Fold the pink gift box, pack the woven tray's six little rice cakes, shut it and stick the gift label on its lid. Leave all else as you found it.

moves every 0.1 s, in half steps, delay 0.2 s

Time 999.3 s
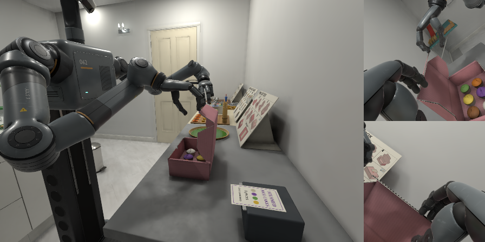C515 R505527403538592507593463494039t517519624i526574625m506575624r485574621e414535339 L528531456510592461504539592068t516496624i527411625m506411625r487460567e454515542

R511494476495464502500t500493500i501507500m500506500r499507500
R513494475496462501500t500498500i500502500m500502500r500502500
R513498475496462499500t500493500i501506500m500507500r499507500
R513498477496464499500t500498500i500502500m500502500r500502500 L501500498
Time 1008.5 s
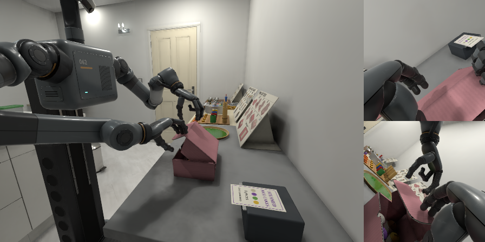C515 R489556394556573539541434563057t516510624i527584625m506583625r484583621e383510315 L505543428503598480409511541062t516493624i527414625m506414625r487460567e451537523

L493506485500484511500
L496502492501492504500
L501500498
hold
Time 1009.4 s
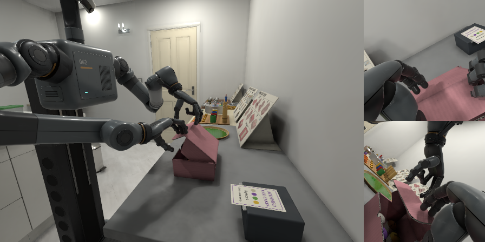C515 R489556394556573540541434563057t516510624i527584625m506584625r484583621e383510315 L503545423495598480403500524064t516494624i527413625m506413625r487460567e454540514

R557480501489492513500t501498500i500501500m500502500r500502500 L502532501499502496500m500501500
R560484505486492516500t501495500i500504500m500504500r500504500 L501522503499500496500
R554492509486492516500t500497500r500503500 Lm500502500
R546496514484492515500i500502500m500502500r500502500
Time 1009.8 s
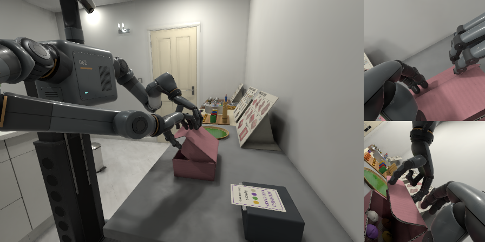C515 R499551393550578537543440568066t517506624i527588625m506589624r484588621e394501313 L503551423499598480403504524065t516494624i527413625m506412624r487460567e452541517

R546496514484492515500t500497500i500503500m500503500r500503500e592414522 L498502499499500502500
R545498516483490517500i500502500m500502500e596406539 Lm500503500
R549500518483490517500t500497500i500503500m500503500r500503500
R556502520480488520500
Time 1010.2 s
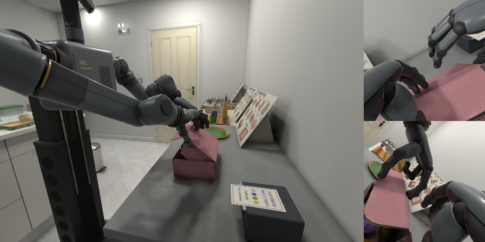C515 R508551396538587531545453576074t517501624i528592625m506592625r483592621e414484316 L503552423500598479403505524065t516494624i527413625m506412624r487460567e451541517

R564504523479488524500t500498500i500503500m500503500r500503500
R570498519475488523500r500502500 L499500502
R568500518475488523500t500497500i500503500m500503500r500503500e585450635 Lm500503500
R566504517477488523500t500498500e571490628
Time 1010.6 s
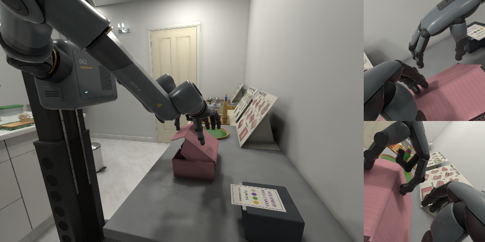C515 R520552400521596520543472586080t517499624i528595625m506595625r483595621e437462333 L503552423499598479403505524064t516494624i527413625m506413624r487460567e450541518

R563516519477488523500e563528614
R558540517481490517500m500501500e552570580
R545570510490494511500e537602545
R522580504495498507500e517598512
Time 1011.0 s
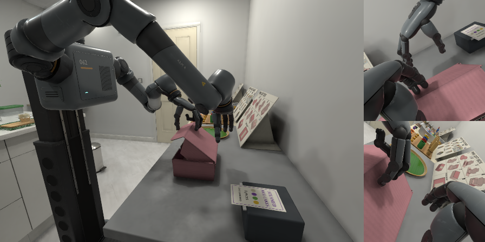C515 R534553403504600504537495593084t516496624i528597625m506597625r483597621e453458361 L503552423499598479403504524064t516494624i527413625m506414624r487460567e451541517

R504572501e503576491 Lm500502501
R492560499e500554483 Lm500501501
R489548502e497540486 L498502499t500499500m500501500
R488532504 L500504500498500495500i500501500
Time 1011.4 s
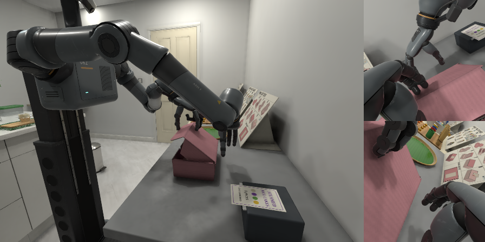C515 R537570404499600501536500593085t516496624i528597625m506598625r483597621e458478366 L503552423499598479403504524064t516494624i527413625m506414625r487460567e451541518

R488516504 L503508499494500487500t500497500i500502500m500501500
R492504504 L503508499493500483500t501495500m500502500r500500499
L501508498493500483500t501493500i500503500m500503500r500500498
L503508499492500482500i500502500r500500497
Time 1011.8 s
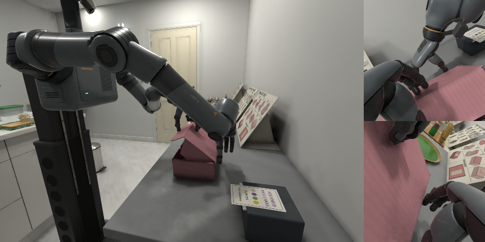C515 R535576405499600501536499593085t516496624i528597625m506598625r483597621e458483364 L504553423505597477404511524062t516493623i527414625m506415625r487460567e449542519

L505508498491500484500
L507508498493500485500t500493500i500503500m500504499
L506508500493500485500i500504500
L509508499493500485500m500504500
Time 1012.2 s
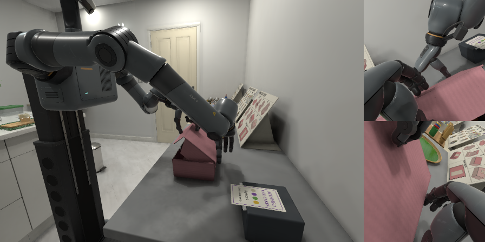C515 R535576405500600501536499593085t516496624i528597625m506598625r483597621e458483363 L505554422517594471406524523055t517489624i527416625m506417625r487460564e444544522

L509508499492500487500t500494500i500503500m500504500
L510506497494500487500t500494499
R500500500t501499500 L510506497495500490500t500493499i500503500m500503500
L507504498496502494500t500493499m500503500
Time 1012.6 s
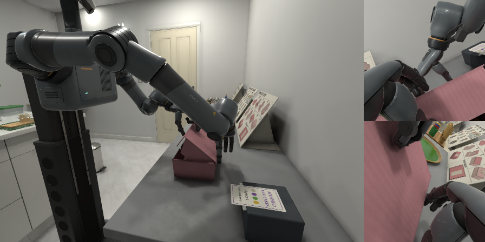C515 R535575405500600501536499593084t516496624i528597625m506598625r483597621e458483364 L506555422527590467409535522049t517486624i526421625m506421624r487460564e440545524

Lt501493500i500503500m500503500
Ri500501500 L503504499t501492500m500503500
hold
Lt501492499i500502500m500504500r500499500
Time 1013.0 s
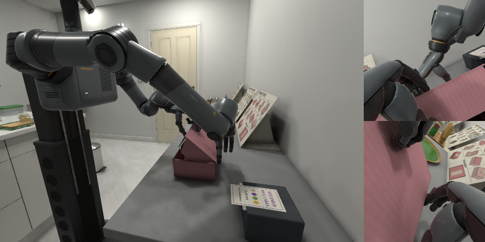C515 R535575405500600501536499593085t516496624i528597625m506598625r483597621e458483363 L507555422530589464411539522045t517485623i526424625m506423624r487460564e438545525

Rt501500499
L503506499500498500500m500505500r500500499
L497514501498498495500t500493499r500500499
Rt501499500 L493522502496500492500
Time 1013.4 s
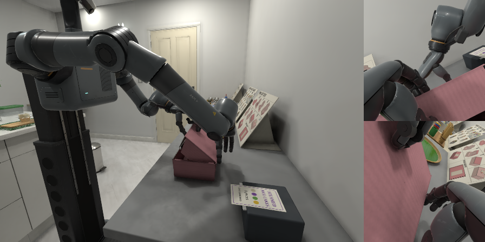C515 R535575405500600501536499593085t516496623i528598625m506598625r483597621e458483363 L507555422530588464411539522042t517483623i526425625m506423624r487459563e438545525

L493528502495500492500r500500499e469504508
L494530500495500492500e468504506
Re498502493 L494532500496500492500r500499498e471506504
Rt502499500 L493532502498500495500e476506502
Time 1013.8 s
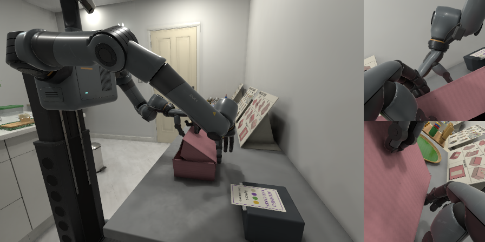C515 R535575405500600501536499593085t516496623i528598625m506598625r483597621e458483364 L506559422536585462413546520041t517482623i526426625m506424624r487459562e434546526

L493530502r500499498
L496526501498500499500r500500498
Ri500500499 L498518499t501495500
Lm500503500
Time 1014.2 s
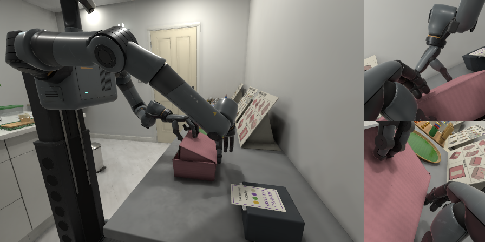C515 R535575405500600501536499593085t517496623i528598625m506598625r483597621e458483363 L504564422540583461415550520041t517482623i526426625m506424624r487458560e428547527

L503506499
Ri500501500 L503506499t501495500
Li500499500m500502500r500500501
Rt501500501 L500504500504498506500t500497500m500501500r500500502
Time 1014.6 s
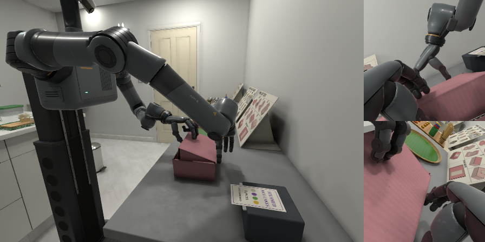C515 R535575405500600501536499593085t517496623i528597624m506598625r483597621e458483363 L504565422540583460416550520041t517483624i526426625m506424624r487458559e426548527

L497504503507498511500t500499500i500497500m500499500r500501505
L494504504509500512500t500504500i501494500m500495500r500500506
R500498500 L494502506511500510500t500501500i500497500m500499500r500501505
R501482498 L494502506510498512500t500507500i501493500m500495500
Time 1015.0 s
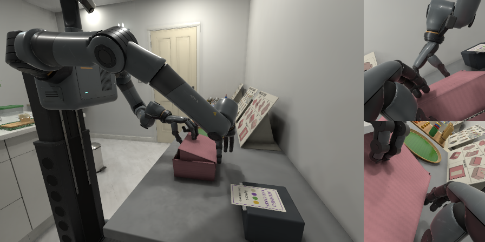C515 R535575405500600501536499593086t517495624i528598624m506598625r483597621e458483363 L503565423537585463414546521045t516484624i526424625m506422625r487459562e428547527

R498462493501502498500t500501500i500498501m500498500r500498500e492474476 L494504504510498512500t500502500i500498500m500499500
R492446480504508495500t500504501i500495501e481466446 L492510505509500512500t500507500i501494500m500495500r500500501
R484442467508514495500t500514502i499490501m500496500r501494500e467460426 L490516505507500511500t500503500i500498500m500499500
R469454455514522490500t500524502i499486501m500493500e450462408 L488520504505500508500t500508500i501493500m500494500
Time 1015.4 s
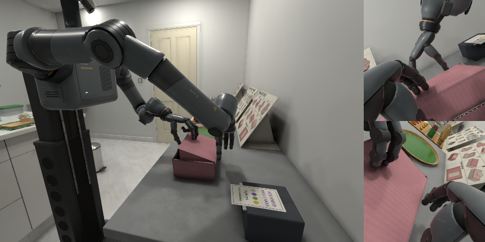C515 R534570404501600501537499593084t518496624i528597625m506597625r483596621e457480361 L501566424530590470410538523056t516488624i527418625m506414625r487460566e431547526

R456470450517526487500t499495498i500501499m500498500r500499500 L486522503504498508500t501504500i500496500m500498500
R451474448520528486500t499493497i500501499m500495500r500496500 L488522504502498507500t501506500i501494500m500496500
R451476448520530486500t500496497i500500499m500495500r500495500 L490522503502500507500i500496500m500498500
R453478449519530488500t500506499i500496500 L492522504
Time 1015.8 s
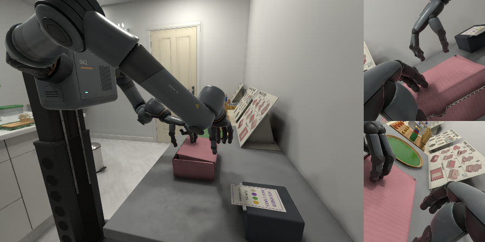C515 R527561395510599511551486585067t517507625i527588625m506592625r483592621e447473342 L499570425525593473408532524070t517495624i527412625m506406625r487460567e431546526

R454482451519530488500t500511500i500495500m500495500r500495500 L495520502501500504500i500498500m500502500
R456484450517530489500t500505500i500495500m500495500r500495500 L496518501501500504500m500504500
R457486448514532490500t500504500i500495500m500495500r500495500 L496516501501500504500m500505500e504500501
R459488449511536493500t500503500i500495500m500495500r500495500 L496516501m500507500e504498501
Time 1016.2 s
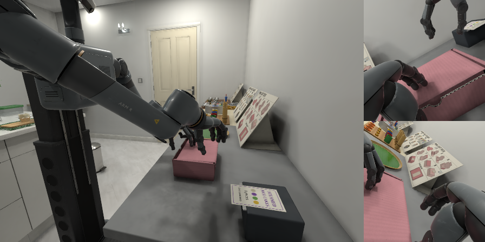C515 R518556385523595521567469568057t517511624i527584625m506585625r484585621e427478322 L497573425522594473408529525077t517498624i528408625m506402624r487460567e430547527

R463494450506538496500t500502500i500498500m500499500r500496500 L500510500m500510501
R466494454503538499500t501513498i499493499m500496499 L500494500m500512501
R465494455500538500500t500501500i500499500m500499500 L502474501t500501500m500513501
R466492458500538500500t500510499i499493500m500495500 L502454501m500511501
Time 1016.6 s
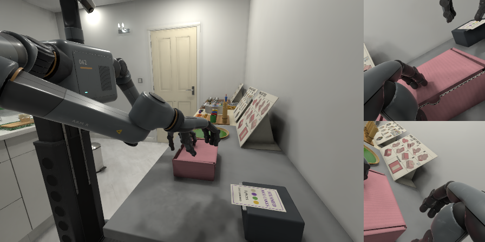C515 R509553374533592519580462546049t517514624i527580625m506581625r484580621e406487313 L497574425522594473408529525078t517499624i528408625m506400623r487460567e430546527

R466492460500538500500t499495501i500502501m500500501 L504440501t500499499i500502499m500503500
R466494460500538500500i500502500 L514444507502510501500t500498500i500501500
R468496459501538498500m500501500r500499500 L529452513507524498500t500490500i500505500m500504499r500500498
R476498460499538496500e473494499 L538466518508532496500t500497500i500503500m500499500r500500499e550448539
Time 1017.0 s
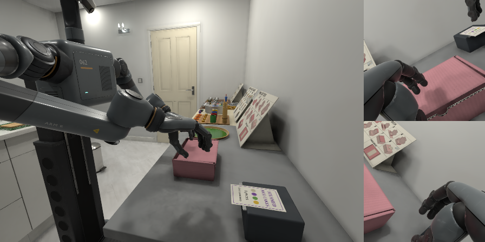C515 R502551365537592509590462521041t517520623i526576625m506578625r485579621e392490311 L497564426520594473407527526071t517498624i528409625m506413624r487460567e432546527

R488502462498536493500t501500500i500499500m500499500r500498500 L542478519508534496500t500495500i500504500m500503500e546442542
R507506462498532487500t500501500m500499500 L544482520508534496500t500486499i499509500m500508499r500500498e543438539
R526512465497530480500t500502500i500498500m500498500r500498500 L543482517508534496500t500497500i500505500m500504500r500500501
R546518468495526473500t500505500i500498500 L544484518508534496500t500499500i500502500
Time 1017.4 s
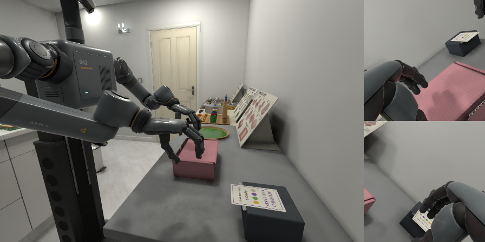C515 R499551356542591498591458497045t517516624i526577625m506578625r485578621e386489311 L505558430517595475417527548062t517492624i527413625m506415624r487460566e442536534

R557522472494520470500t500502500m500498500r500498500 L546484519508534496500t500495499i500505499m500504500r500500499
R552520479495516473500t500505499i500497499 L546484521508536496500t500498500i500501500m500501501r500500501
R539518486497512480500t500499500i500499500 L542484519508536496500t500491499i500505500m500505500r500500499
R520508492498506489500 L539484521508534496500t500501500i500500501m500500501r500500501
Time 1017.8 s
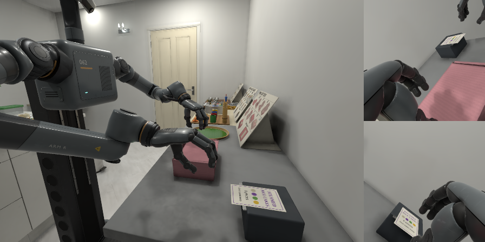C515 R510555349558581486579441483040t517519624i526575625m506576625r485576621e389504313 L515554434513596477433526569047t517484623i527420624m506421624r487460565e451522541

R505502498 L537486520507534498500t500492499i500505500m500504499r500500499
Rt500499500 L536490519507534498500t500500501i500502500m500502500r500500501
L530498517505534498500t500496500i500503500m500503500
L524504515504536499500t501488498i499507499m500507499r500500498
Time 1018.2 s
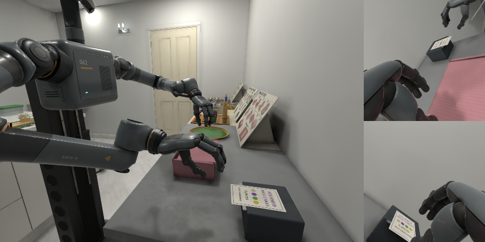C515 R514556348563576483574435481040t517519624i526575625m506575625r485575621e392511316 L524551438510597480454523586040t517480623i526423625m506424624r487460566e459507543

L518510515504536499500t500498500i500505500m500504500r500500501
L515512512504536499500t500496500r500500501
L510514512504536501500t499504501m500500501
L512514513504536501500t500499500i500501500m500501500
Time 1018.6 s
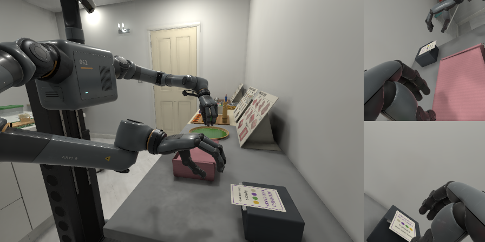C515 R514556348562576483574435481040t517518624i526575625m506575625r485575621e392511316 L529553441506598481478520595028t517474623i526429624m506429624r487460566e464501540

L512516513504536501500t500493499i500505499m500505499r500500498
L513514511504536499500t499500500i500501500m500501500r500501500
L513514511504536499500t500494498i500504499m500503499r500500499
L512514509504532501500t500502501i500500501m500501501r500500501e527500461
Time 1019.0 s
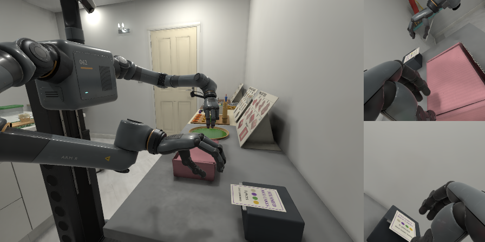C515 R514556348562576483574435481040t517518624i526575625m506575625r485575621e392511316 L531556444501598482504518598023t517471623i525432624m506431624r487460566e468504534

L509510505504526501500t501498500i500501500m500502500
L505506504502514501500t501491498i500505499m500505499r500499498
Lt500502500i500501500m500501500r500500501
Lt499505501r500500501
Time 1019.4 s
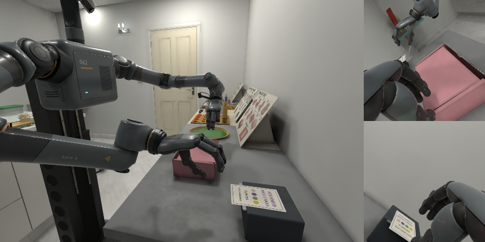C515 R514556348562576483574435481040t517518624i526575625m506575625r485575621e392511316 L534558445497599485525516596021t517470623i525433624m506433624r487460566e473505526

Lm500498501
hold
hold
R501500498
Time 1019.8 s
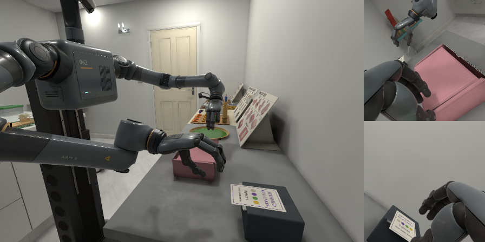C515 R514556348562576483574435481040t517518624i526575625m506575625r485575621e392511316 L534558445496599485525516595023t517473623i525433625m506434625r487460567e473505525

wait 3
R508512496498500493500
R519526494496500488500
R529538491495500483500e519540519
R536542489495500479500t500501500m500499500r500499500e525542524
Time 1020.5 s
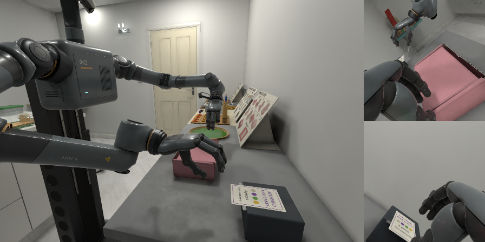C515 R514557348564575482572434481040t517518624i526575625m506575625r485575621e392512316 L534558445496599485525516596023t516473623i525433625m506434625r487460567e473505525

R535542491496498482500i500499500
R532534494498498489500t500503500i500498500m500497500r500498500
R527524495498500493500t500505499i500497499m500498499r500498500
R525518494498500495500t500502500i500498500m500498500r500498500
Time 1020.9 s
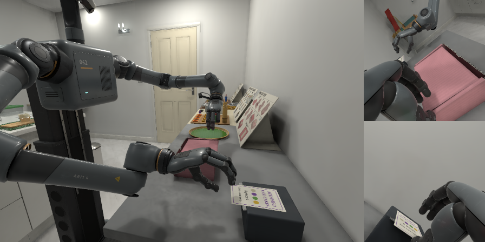C515 R522565345573565480563424484039t517519624i526574625m506575625r485575621e397521321 L534558445496599485525516596023t516473623i525433625m506434625r487460567e473505525

R521516495499500496500t500503500i500498500m500499500r500498500
R519516494t501508499i500496500m500497500
R512510496t500502500i500499500m500499500
Rt500498500
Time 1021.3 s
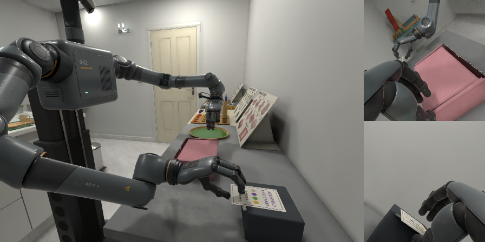C515 R527570344576561479560421485033t517522624i526572624m506572625r485572621e402525325 L534558445496599485525516596023t516473623i525433625m506434625r487460567e473505525

hold
R498498499498500499500t500501500i500498500m500497500r500497500
Rt500504500i500496500m500495500r500495500
R500500500500500500500m500495500r500495500
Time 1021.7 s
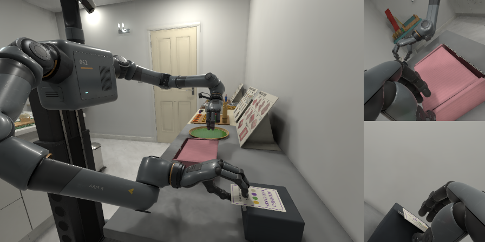C515 R529571344576561480559421485031t517524623i526570624m506571624r485571621e403526325 L534558445496599485525516596023t516473623i525433625m506434625r487460567e473505525

Rt500504500i500496500m500495500r500495500
Rt500503500i500496500r500496500
Rt500499500i500501500m500499500
Rt500504499i500498499m500499499
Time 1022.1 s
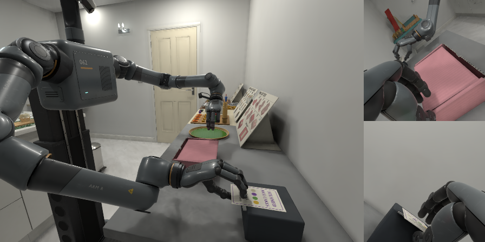C515 R529571344576561479559421485022t517528623i525566624m506565625r486566621e403526325 L534558445496599485525516596023t516473623i525433625m506434625r487460567e473505525

Rt500501500i500499500m500499500
Rt500503500m500499500
Rt501508498i500496499m500497499
Rt500500501i500499500m500498500r500497500
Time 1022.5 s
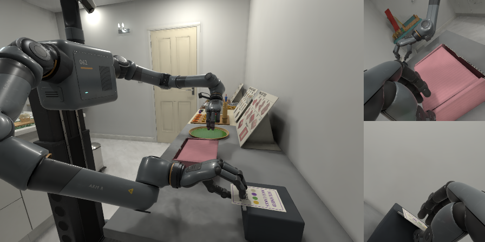C515 R529571344576561479559421485017t517530623i525564624m506563624r486563621e403526325 L534558445496599485525516596023t516473623i525433625m506434625r487460567e473505525

R501498498t499502501i500497501m500496501r500495500
Rm500497501r500495500
Rt500504500i500496500m500495500r500494500
Rt500505500i499494500m500494500r500494500
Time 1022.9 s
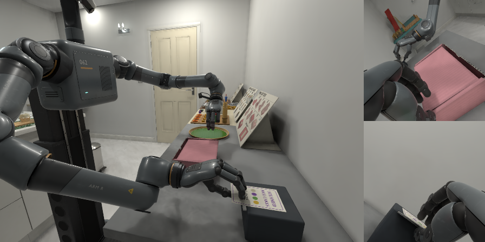C515 R529571344576561479559421485012t517533623i525562624m506561624r486561621e403526325 L534558445496599485525516596023t516473623i525433625m506434625r487460567e473505525

Rt500505500i499494500m500495500r501494500
Rt500505500i499494500m500495500
Rt501504499i500497499m500498499r500496500
Rt501510496i500495497m500496497r500497499
